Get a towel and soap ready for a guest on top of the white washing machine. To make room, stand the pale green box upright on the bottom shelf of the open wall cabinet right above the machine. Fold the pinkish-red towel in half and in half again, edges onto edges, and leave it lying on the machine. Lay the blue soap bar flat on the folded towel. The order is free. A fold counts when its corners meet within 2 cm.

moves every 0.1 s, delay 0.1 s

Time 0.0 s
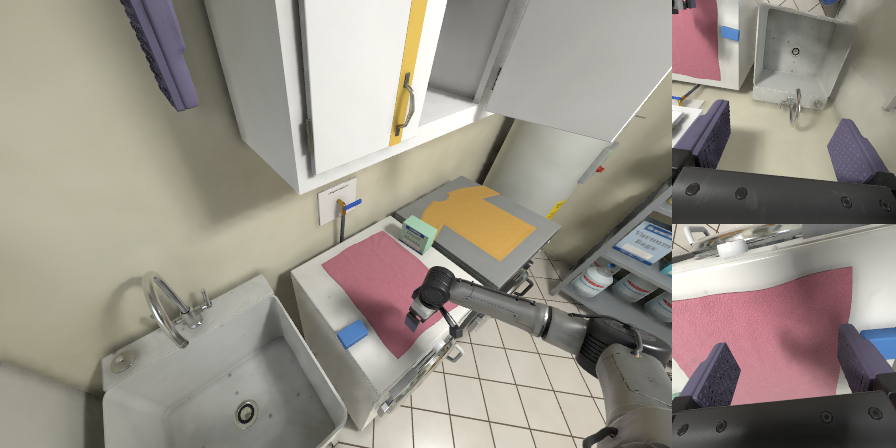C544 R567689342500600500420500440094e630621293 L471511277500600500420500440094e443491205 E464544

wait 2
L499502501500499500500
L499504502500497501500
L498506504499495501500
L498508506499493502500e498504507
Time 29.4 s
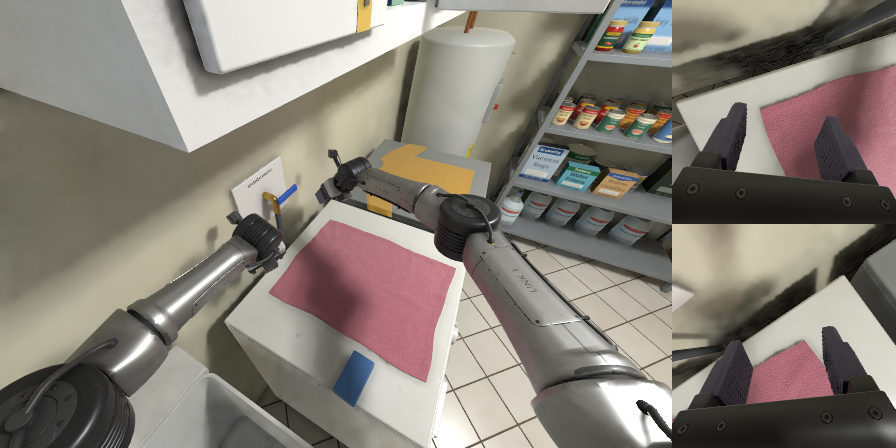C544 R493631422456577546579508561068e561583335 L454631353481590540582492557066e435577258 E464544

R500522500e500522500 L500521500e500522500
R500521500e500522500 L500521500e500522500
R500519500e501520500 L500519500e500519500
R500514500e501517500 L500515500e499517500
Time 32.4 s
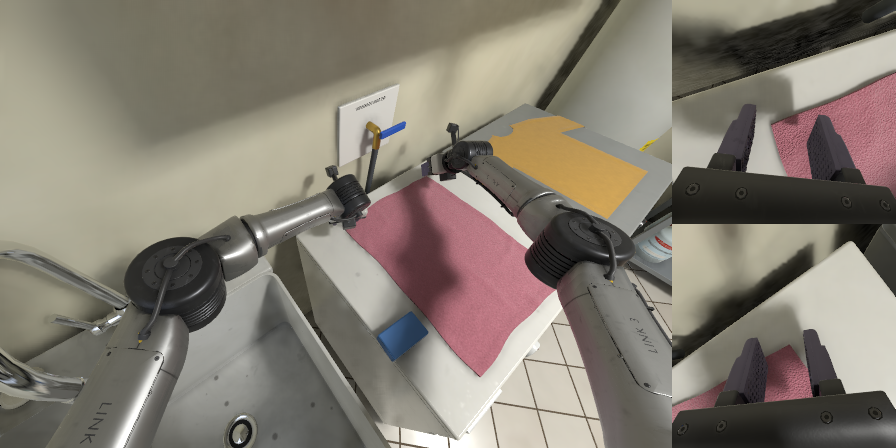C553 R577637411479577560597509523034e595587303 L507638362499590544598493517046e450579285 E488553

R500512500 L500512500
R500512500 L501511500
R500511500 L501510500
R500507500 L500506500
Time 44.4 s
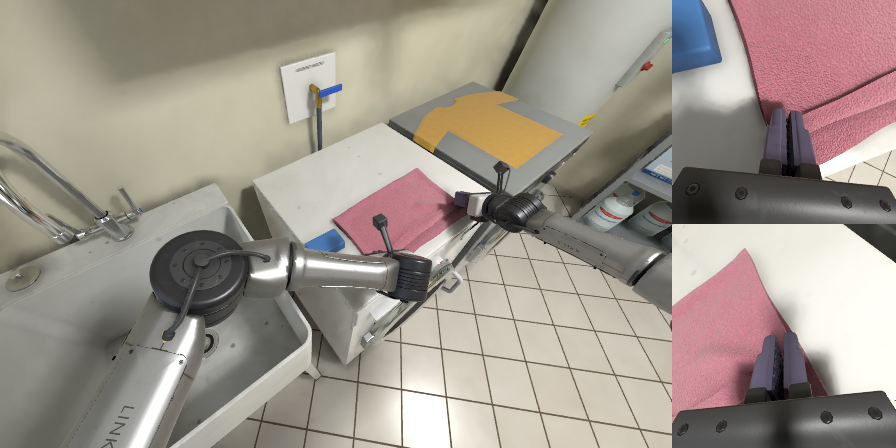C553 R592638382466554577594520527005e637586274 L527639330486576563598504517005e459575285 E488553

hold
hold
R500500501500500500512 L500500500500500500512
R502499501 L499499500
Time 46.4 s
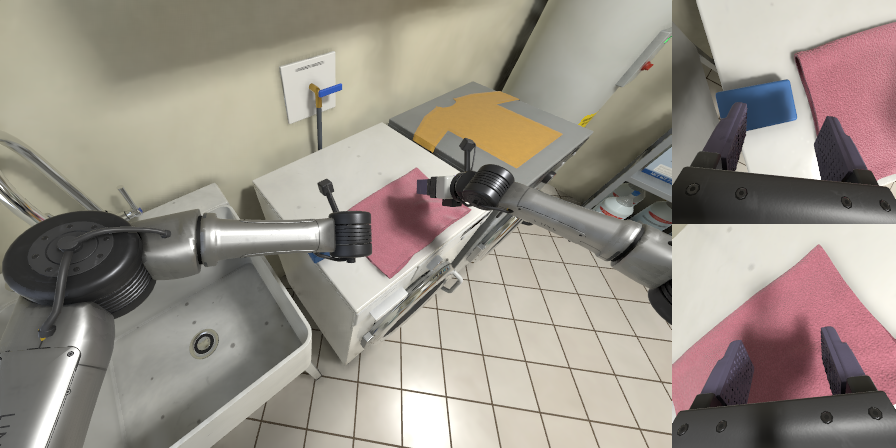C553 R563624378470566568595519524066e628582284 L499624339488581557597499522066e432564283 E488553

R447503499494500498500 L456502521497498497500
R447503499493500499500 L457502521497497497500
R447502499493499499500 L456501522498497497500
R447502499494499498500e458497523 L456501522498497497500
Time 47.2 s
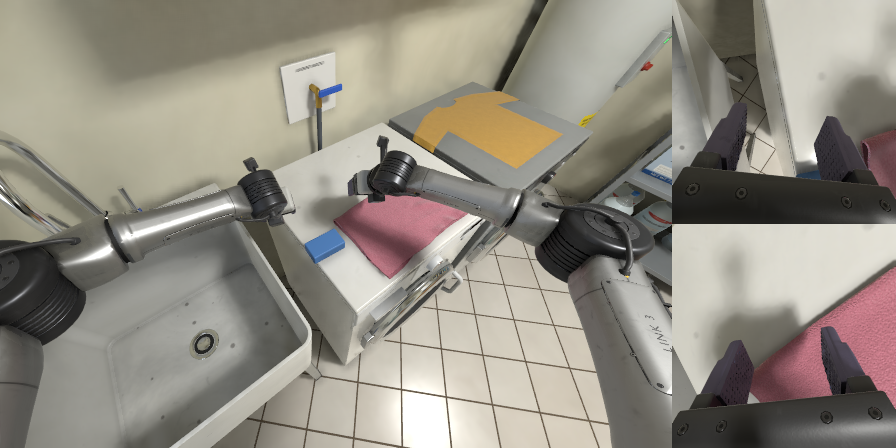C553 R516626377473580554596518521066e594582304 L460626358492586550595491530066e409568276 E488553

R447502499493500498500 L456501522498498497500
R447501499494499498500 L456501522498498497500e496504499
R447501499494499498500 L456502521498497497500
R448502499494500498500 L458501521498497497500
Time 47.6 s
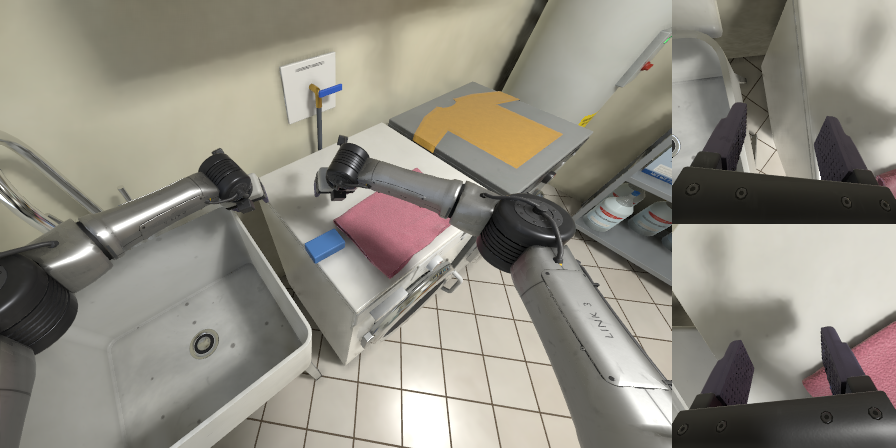C553 R493627377476585546597517520066e571582309 L441627368495588547593487534066e406571274 E488553

R451502499494500498500 L460502519498498497500
R461501499496500499500 L468501515498498498500
R473500500497500499500 L478501511
R488501500 L490501506
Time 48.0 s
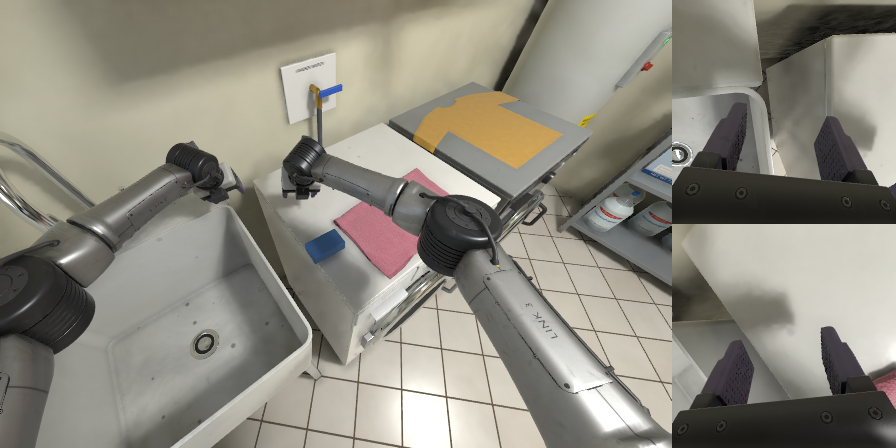C553 R472628376478590538597516519066e546582307 L423627376497590544591485538066e409575276 E488553

R496500500
hold
hold
hold
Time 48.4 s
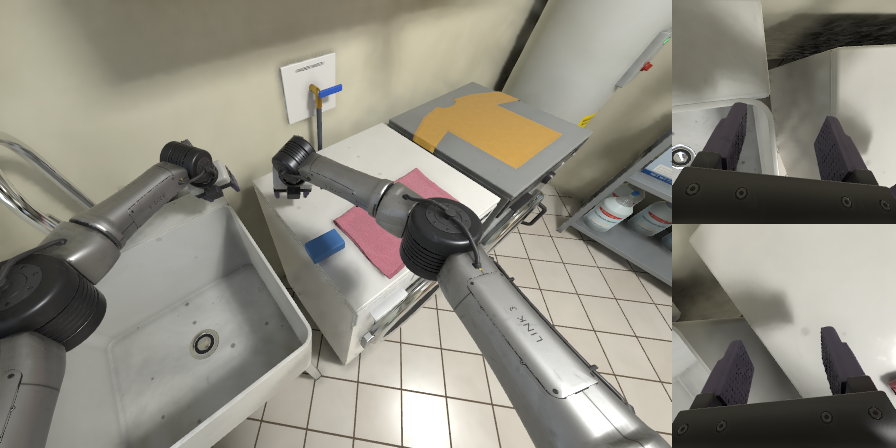C553 R469628376479590537597515518066e540581306 L421628377497590544591485538066e410576277 E488553

hold
hold
L500499501
hold
hold
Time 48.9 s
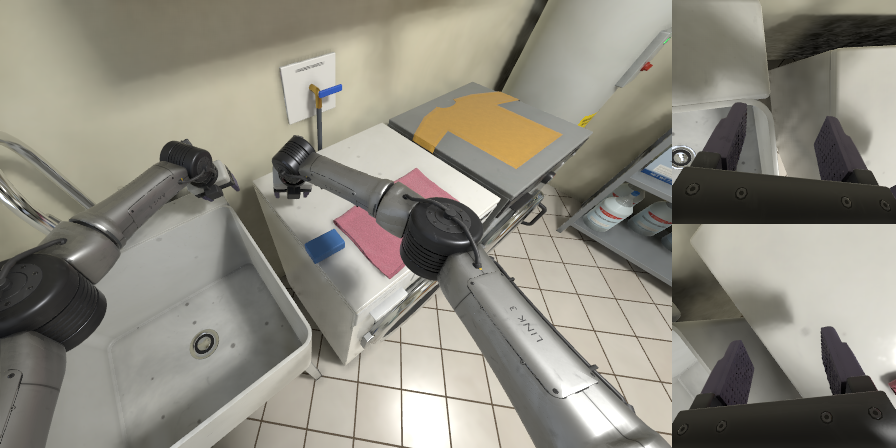C553 R469628376479590537597515518066e540581306 L421627377497590544591485538066e411576277 E488553

hold
hold
B502501495
B505503486
B509504475
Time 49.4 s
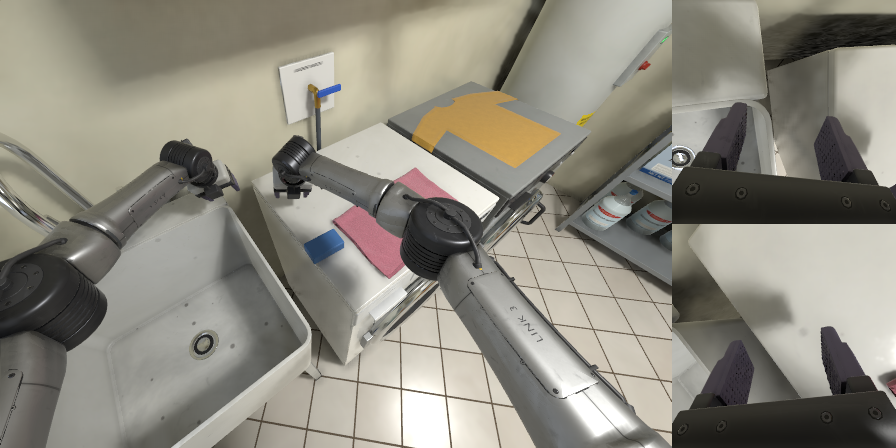C553 R469628376479590537597515518066e540581306 L421627377497590544591485538066e411576276 E488553

B512506465
L501500501500500499500 B515509456
B519510448
B521512441
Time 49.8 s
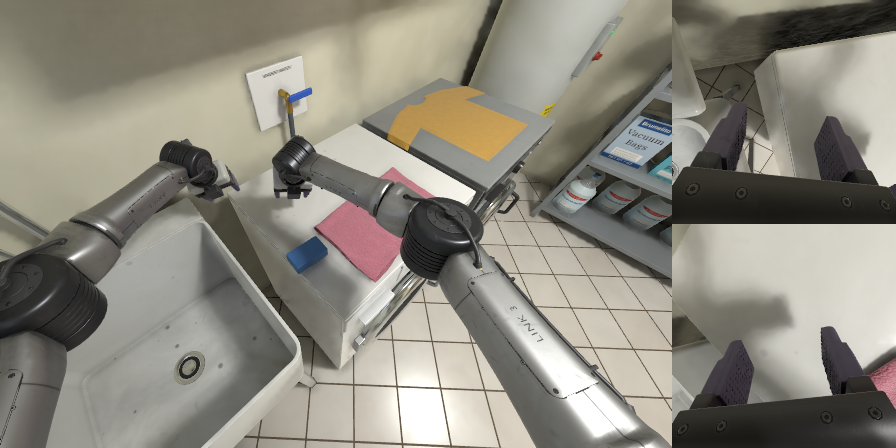C553 R469628376479590537597515518066e539581306 L421627377497590543591484538066e410576274 E488553

B522516434
B524518429
B525520424
B525523422
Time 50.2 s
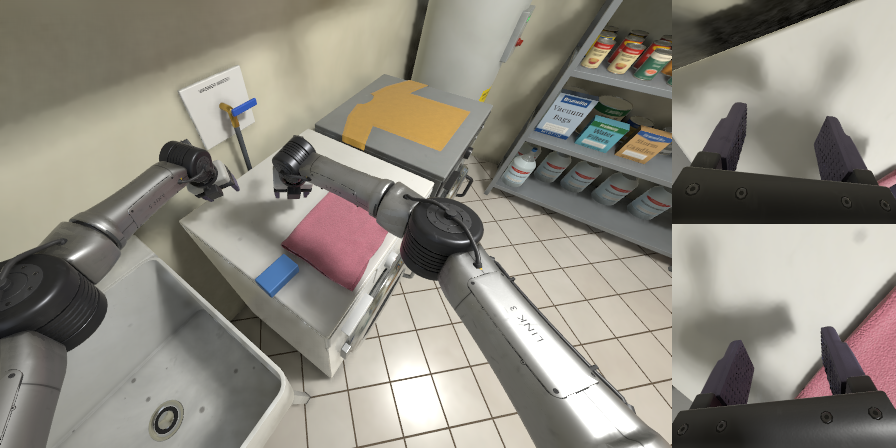C553 R469628376478590537597516519066e539581306 L420628377497590543591484538066e410576273 E488553

B524525420
L500500500 B522526421
B520526422
B518526424
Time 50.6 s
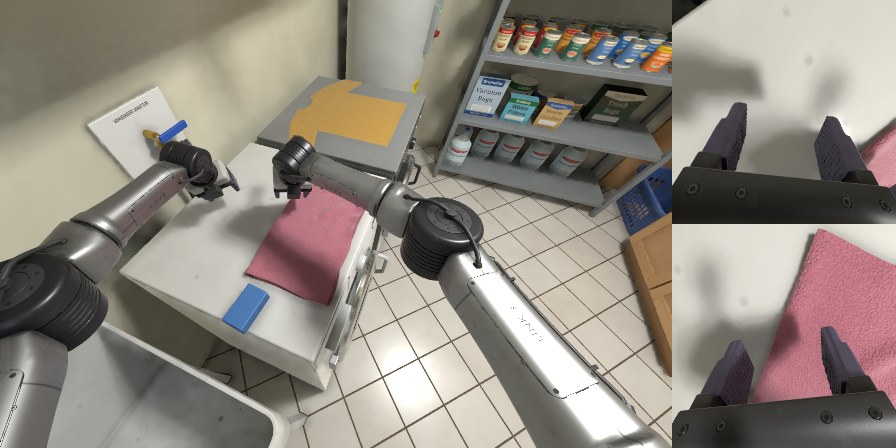C553 R469628376478590537597516519066e539581306 L421627377497590543591484538066e410576273 E488553

B515526428
B512525433
B510523440
B508520448
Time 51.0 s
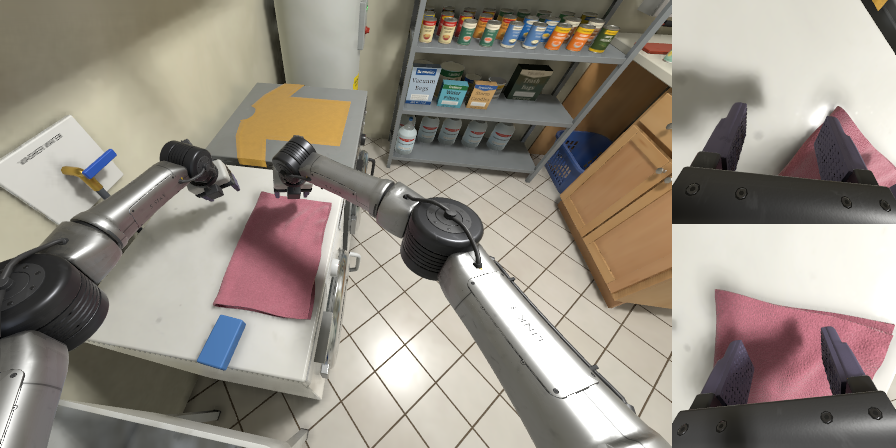C553 R469628376478590537597516519066e539581306 L421627377497590543591484538066e411576274 E488553

B506516456
B504513465
B502510474
B501506484
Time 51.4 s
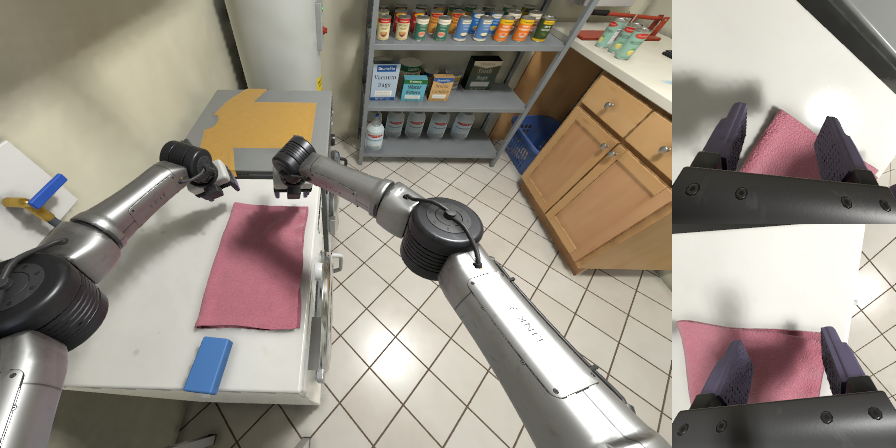C553 R469628377478590537597515519066e540581306 L421627377497590544591484538066e411576276 E488553

hold
hold
hold
hold
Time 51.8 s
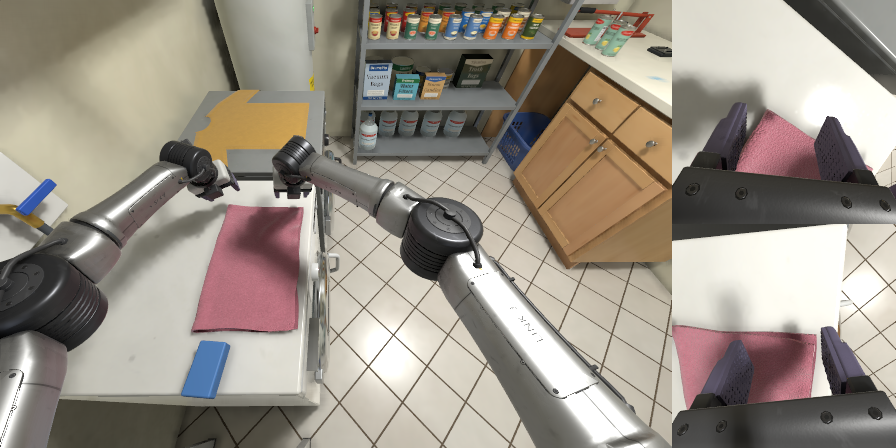C553 R469628377479590537597515519066e540581306 L421627377497590544591484538066e411576277 E488553

hold
R501501500500500500490 L500501500500500500488
R505508500 L498508499
R509515501500500500480 L495515499500500500476
R511519501 L494519498
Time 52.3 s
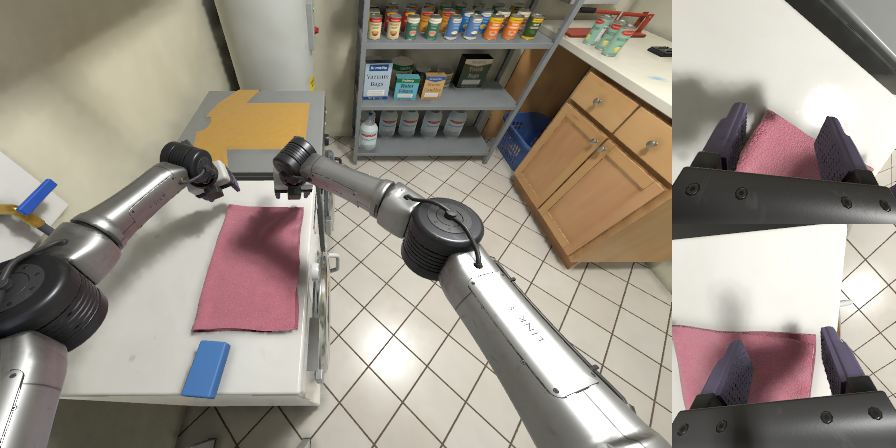C553 R469629377479590537597515518062e541582306 L420629377497590544591484538066e411577277 E488553

R511519500500500500490 L495520498500500500471
R509517500 L496518499
R505515501 L497516499
R502514501 L498513500
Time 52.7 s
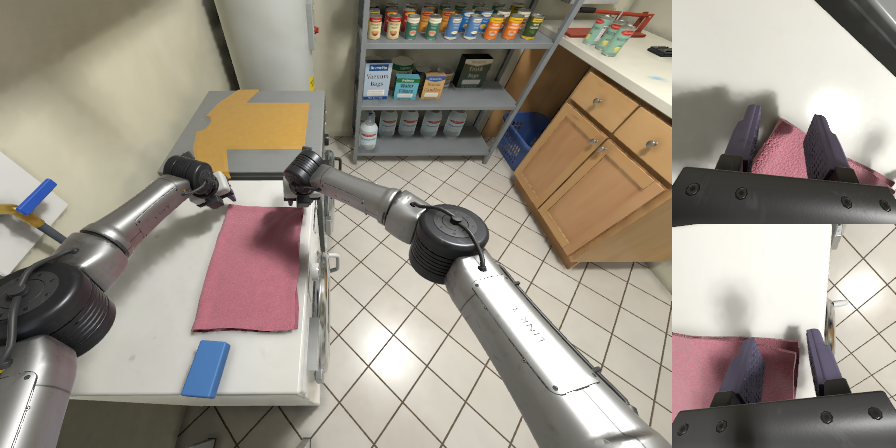C553 R474637377479590537597515518043e545586306 L418637377497590544591484538039e411581276 E488553

R501512500 L499512500
R500512500 L501512500
R500511500 L500511500
R500507499 L500506500
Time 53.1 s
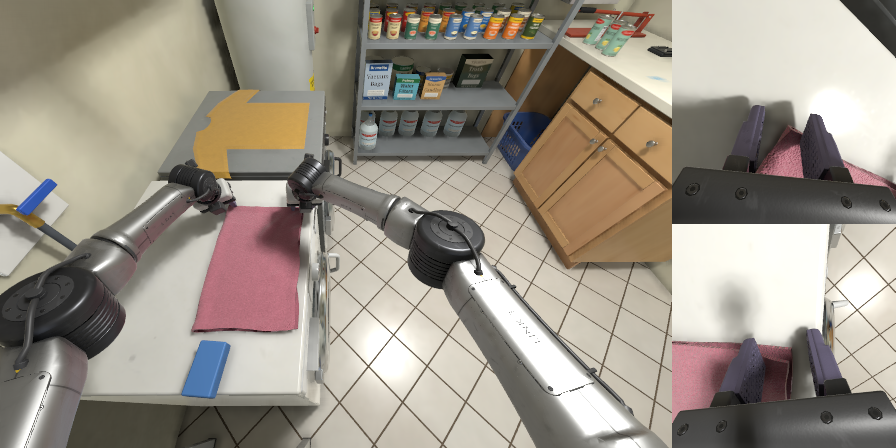C553 R475642377479590537597515518043e545589306 L418642376497590544591484538037e412585276 E488553

L500506500
hold
hold
R498505499500500501491 L502505501501500500493
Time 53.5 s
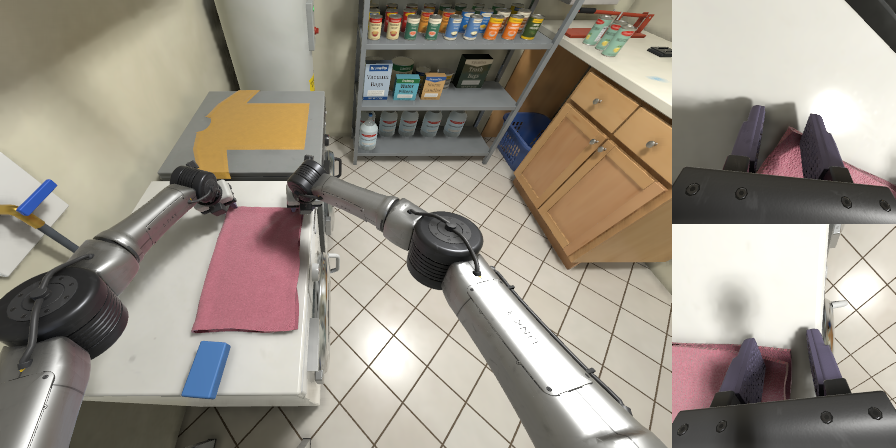C553 R475643377479590538597515518042e545589305 L418643376497590543591485539037e413585276 E488553

R496504499500500501482 L503504501501500500485
R495504498 L504504502
R493504498500499502473 L506504502501501499477
R491504498 L507504503
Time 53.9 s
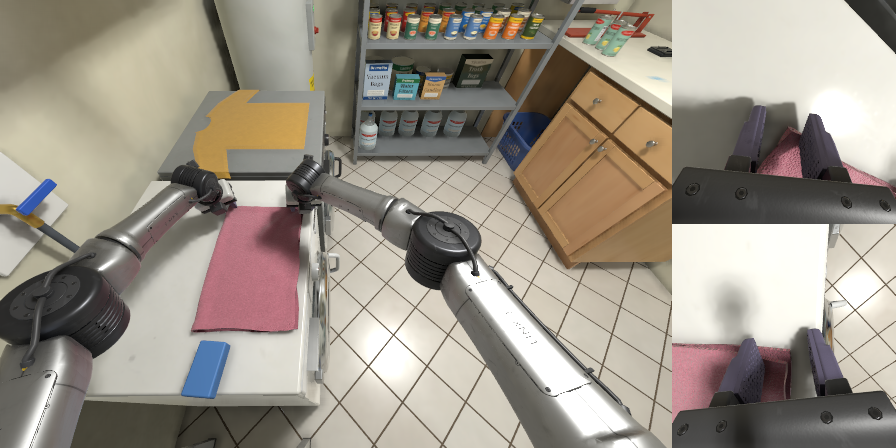C553 R474643377480591538597514518042e544589305 L418643377496590543591485539031e413585277 E488553

R490503497500500502472 L505503502501501499481
R493503497 L502503500500500500500
R495503498 L502504500
hold
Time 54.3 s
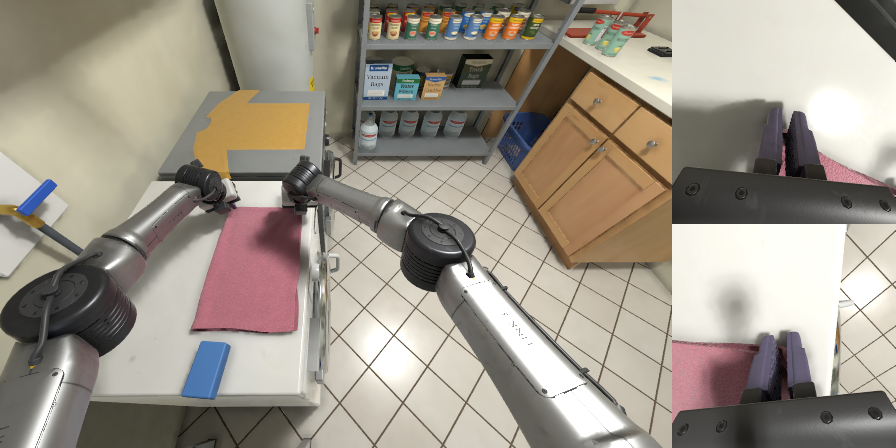C553 R471643376478590538597516518009e542590305 L420643378497590544591484538008e415585277 E488553

hold
hold
hold
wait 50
R501494490501500500500 L501494490501500500500
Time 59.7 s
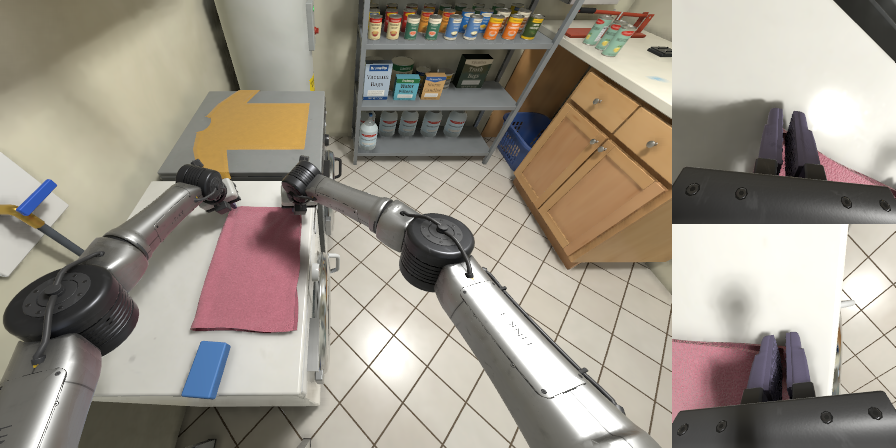C553 R471643376478590538597516518009e541590305 L420643378497590544591484538007e416585278 E488553

R501483480502500500500 L501484481502500500500
R502474473503500500500 L500475475502500500495
R502468470504500500500 L501469473503500500500
R502466469504500500500 L501466471503500500500
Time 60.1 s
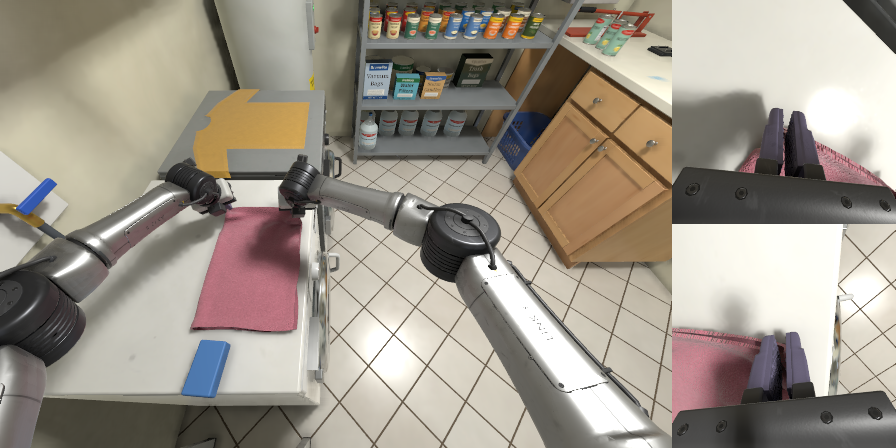C553 R471635368478589541597516519009e550586307 L421635370497589546591484538007e403579273 E488553

R502469468503500500500 L501468469503500500500
R502474466503500500500 L500473468503500500500
R503477464504500500500 L500478466502500500500
R503484461504500500500 L501485464502500499500
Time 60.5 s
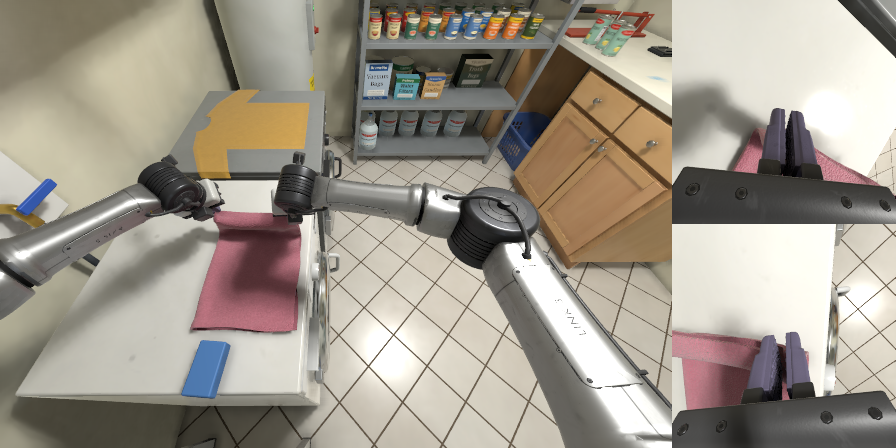C553 R472622353477586546597515520008e560579309 L421622357496586551591482537004e388570262 E488553

R503490459504500499500 L501491462503500499500e475492474
R503496456504500499500 L501496459504500500500e475493471
R502499455504500500500 L501500459503500500500
R503504456504500500500e502500500 L500504459503500500500
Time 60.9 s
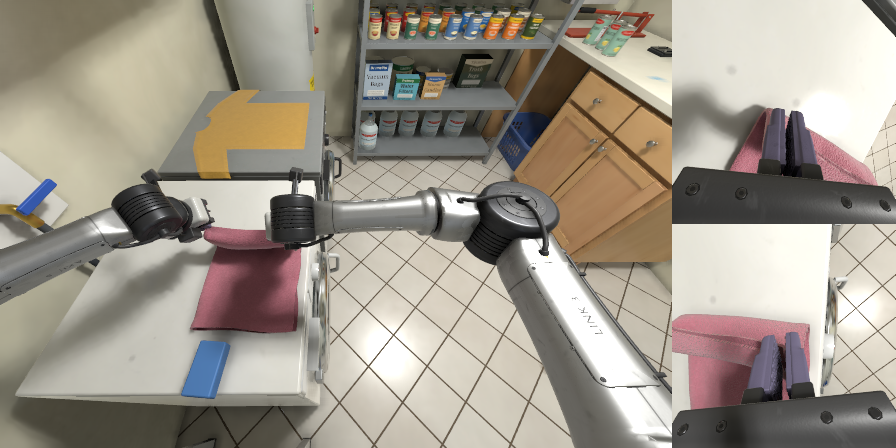C553 R473618335477583552597513521008e565576309 L422618340497583555591480536004e377566251 E488553

R503506457504500500500 L501507460504500500500
R503510459505500500500 L501513462504500500500
R503515459506500499500 L500518463505500500500
R503517459506500499500 L500521464505500501500
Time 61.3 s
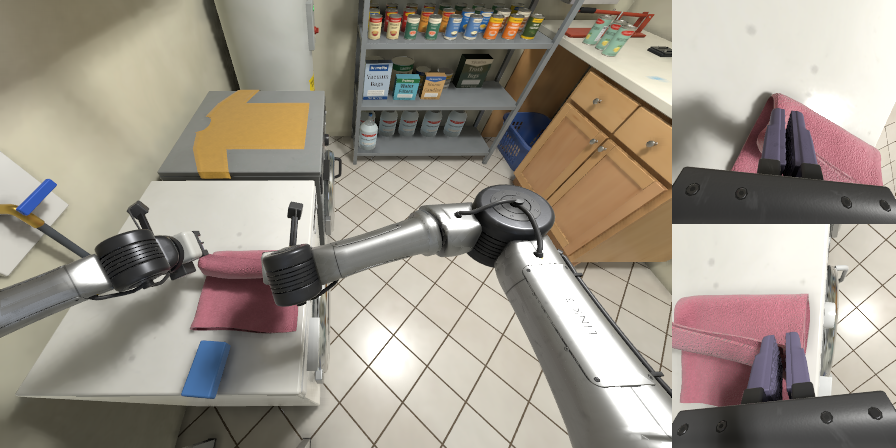C553 R475622316477578558597512522008e565578309 L423623323497580560591478534004e369569239 E488553

R502518461506500500500e484513498 L499522466505499501500
R502517469504500500500e486511498 L499520473504499500500
R502515478503500500500 L499516480503500500500
R502514487 L499513487
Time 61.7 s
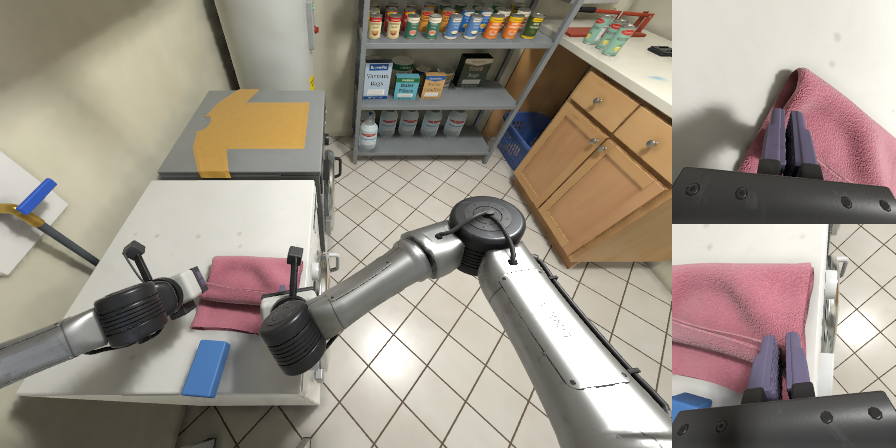C553 R475629301477573564597511523008e559584309 L423631310497576565591476533004e365575230 E488553

R501514492 L499511490
R501514495 L499509492e499502497
R501514496500500499500 L498508493e499501497
R501509498 L498505496
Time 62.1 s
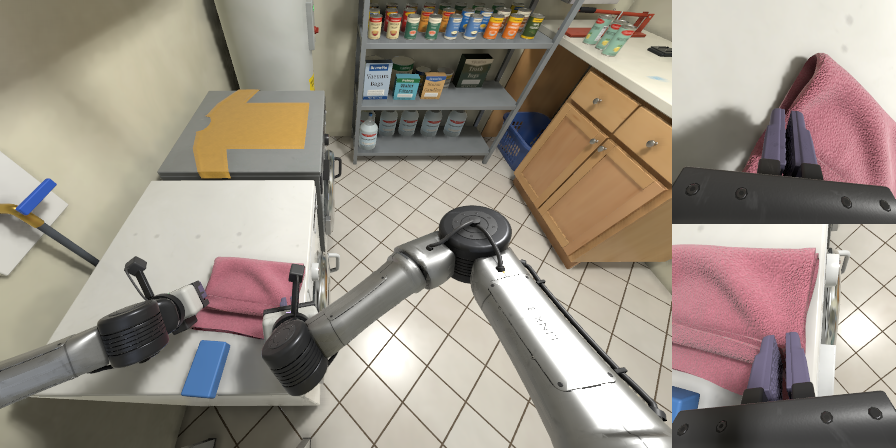C553 R476635298476572565597511523008e557588308 L424636306497575566591476532004e363578227 E488553

hold
hold
hold
R500484504 L500486504
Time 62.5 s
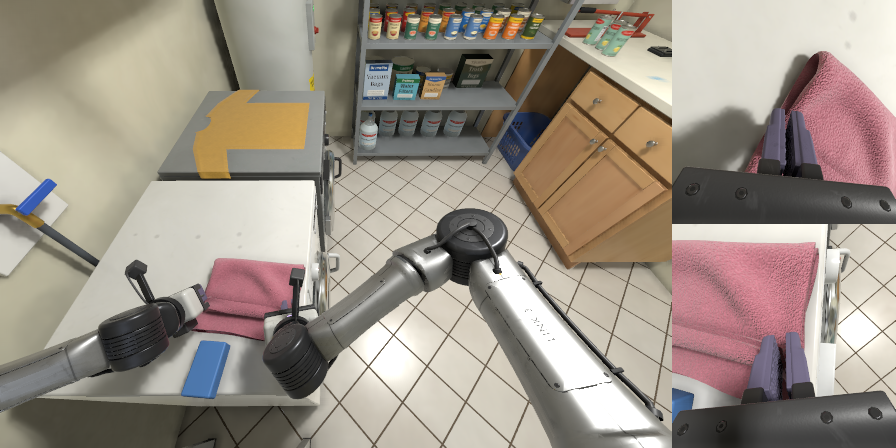C553 R476636297477572565597511523008e556590307 L424637305497575566591475532004e363578226 E488553

R500468509 L501471510
R501459515e508470505 L501462518
R502458518 L501461522
R502462518 L501465523
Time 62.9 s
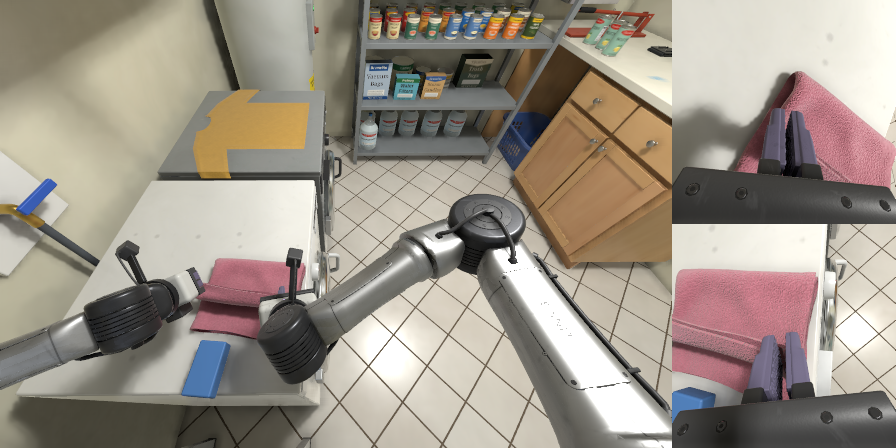C553 R476625300477572565597510523008e558582309 L424627309497575566591476532004e364574228 E488553

R502471515 L501474521e506485512
R501487506 L500489510e503491506
R500503495 L499503497e499500498
R499518485 L498516487e496508493
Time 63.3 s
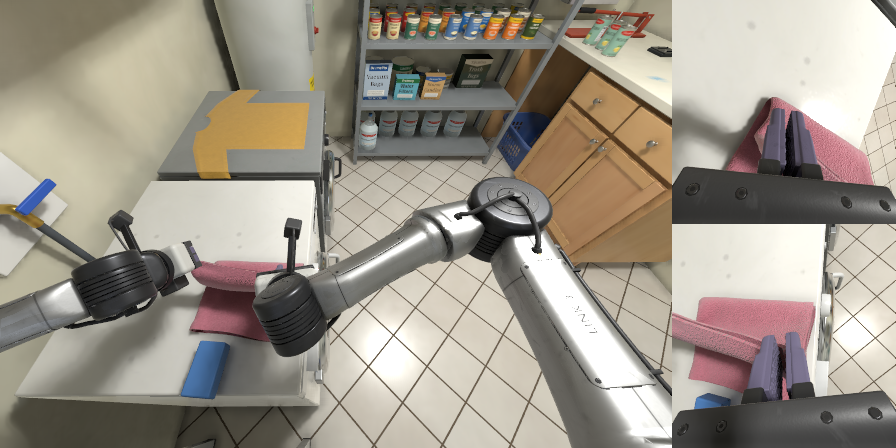C553 R476613306477572565597510523008e561574309 L425616317497575566591476532004e366568233 E488553

R498527479 L497524482e494512490
R498530480 L497530482
R499533481 L497534484
R500529485 L498528487
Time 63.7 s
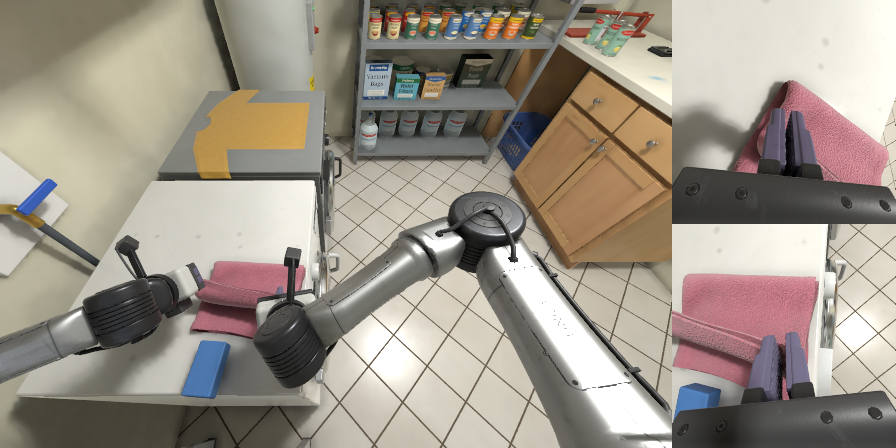C553 R475624298477572565597511523008e557581309 L424627310497575566591476532004e364573229 E488553

R500525489e492513497 L498521489
R499521492 L498516491
R499518494 L498514493
R501512496 Le500502499
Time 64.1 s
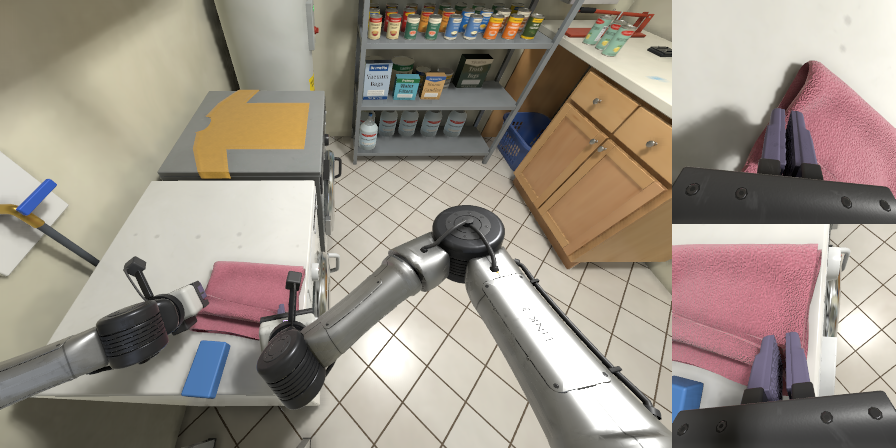C553 R475635294477572565597511523008e554588308 L424635305497575566591476532004e363578227 E488553

L499503498
hold
hold
R500501499500500499509 L499501499500499500513
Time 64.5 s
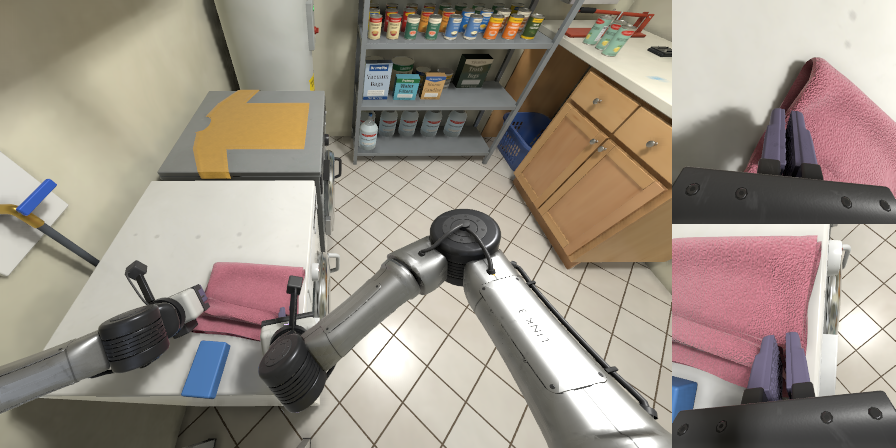C553 R475636293477572565597511523008e554590307 L424636305497575566591476532004e363578226 E488553

hold
hold
hold
hold
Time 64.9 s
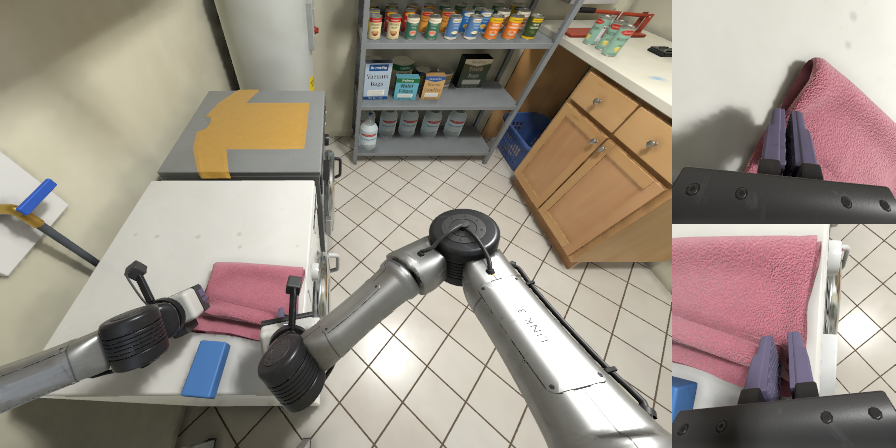C553 R475636293477572565597510523016e553590307 L424636305497575566591475533008e363578226 E488553

R500501500
R500501500500500500512 L500500500500500500512
R502500501 L498500499
R504499501500500500515 L497499499500500500515
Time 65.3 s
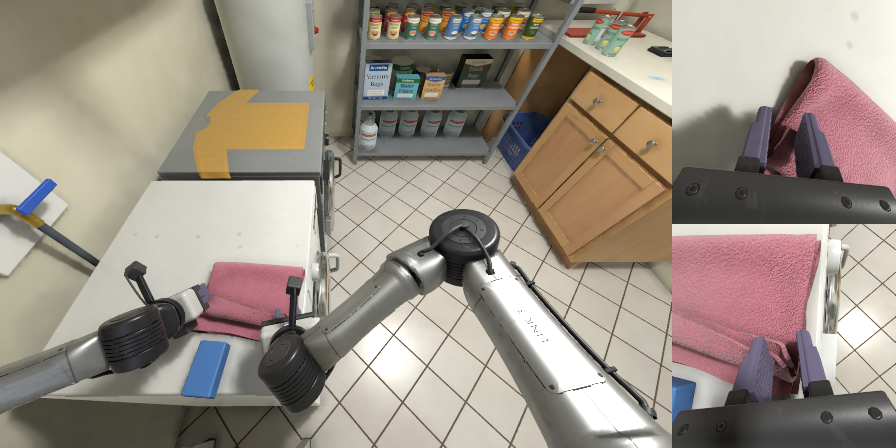C553 R475636293477573565597510523029e553590307 L423637305496575566591476533029e363578226 E488553

R505498501 L496498498
R505496501 L496497498500500500504
R503489496e499485503 L497490495
R501482491500500500512e491474503 L499482491500500500512
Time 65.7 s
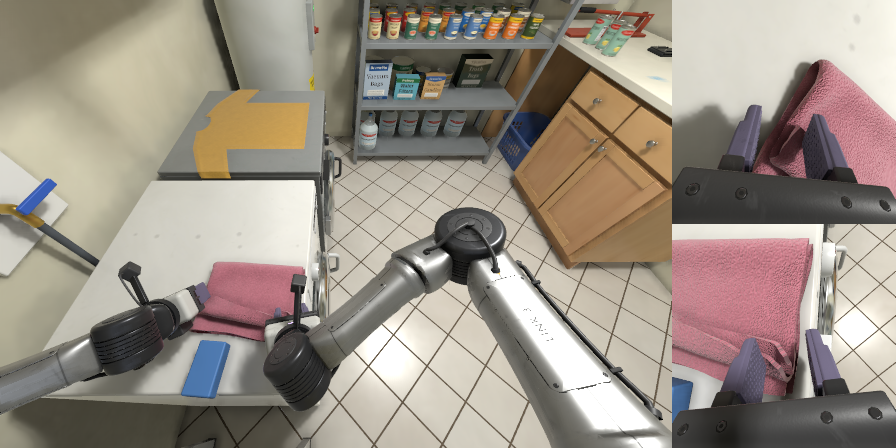C553 R477635294477573565597510523041e555589307 L422635304496575566591476533042e362578224 E488553

R500476490e492473503 L499475490
R499473491499500500518e492474501 L500472492500501500518
R492476490495501499500e488479500 L497469497
R484482489491502499509 L494468502500500500511
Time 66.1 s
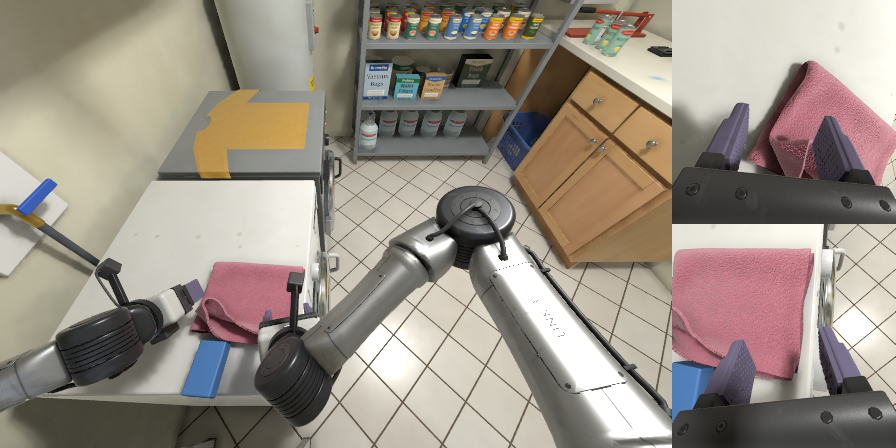C553 R477624289477573564597510523066e552578309 L421624300497575566591475532067e361574220 E488553

R476491487487504498500 L489471506
R471500486484504498503 L487476509500500500505
R469504485483504498500 L487478511e500488497
R469504485482504497503 L487477511500500500504
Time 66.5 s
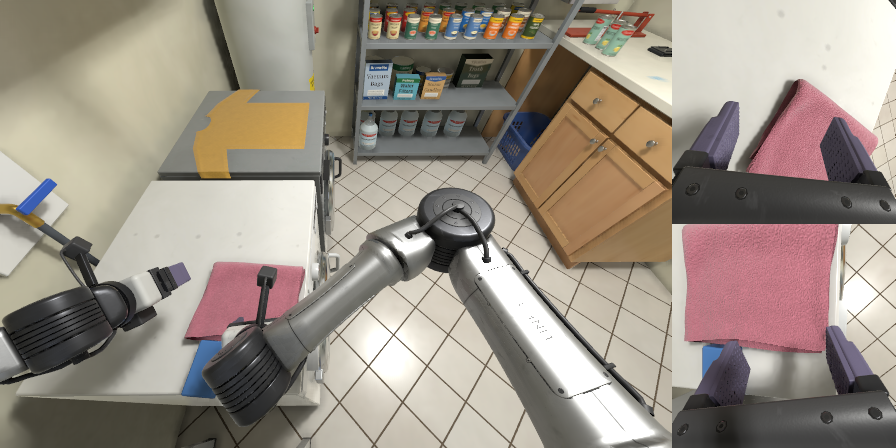C553 R466622284483586549598511515074e544578307 L417612303497575566591476533078e360569217 E488553

R469503485482504497500 L487477511
R469503485482505498503 L487478511500500500505
R470502485483505498500 L487478511
R470503485483504498503 L486478511500500500504
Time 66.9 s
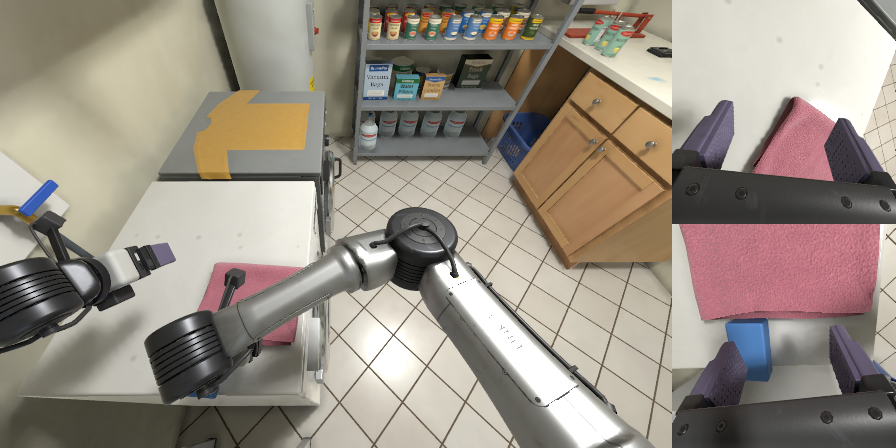C553 R453624277490596525599509505080e532584303 L411603308497575566591476533087e360565215 E488553

R470503485483504498500 L487478511
R471502486485504498500 L488480510
R477501489488503499500 L491483508
R484501492491502499500 L493488505
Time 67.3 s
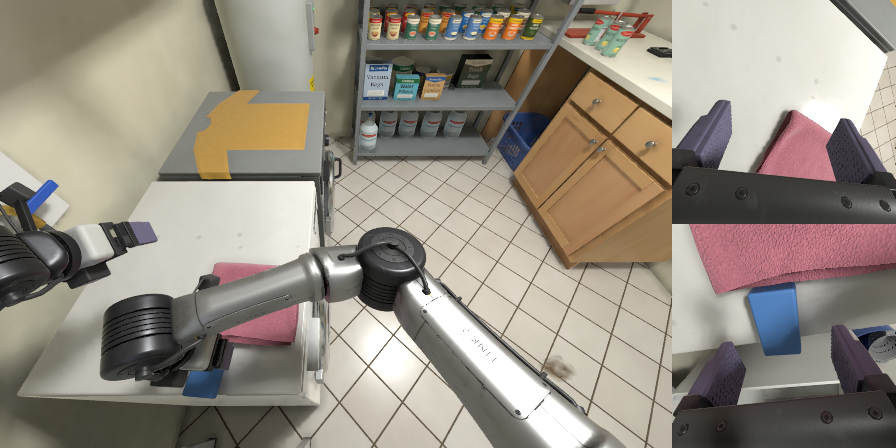C553 R440625270494600501600506497083e521589297 L406594312497575566591475532091e360563215 E488553

R492500496 L497495503
R498500499
hold
hold
